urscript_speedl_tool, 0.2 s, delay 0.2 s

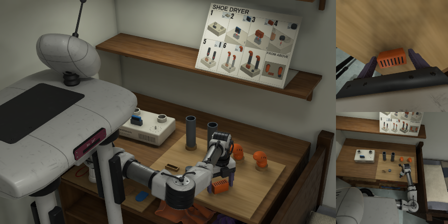R 169 1213 1463, 0 100 0, 92 0 39, 87. Base. Camera 2064, -2 51 86, 100 3 0

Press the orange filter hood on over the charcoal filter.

speedl(in_tool([0.004, 0.001, 0.000, 0.00, 0.00, 0.00]), a=5)
rq_move(147)
set_base([0.000, 0.000, 0.00])
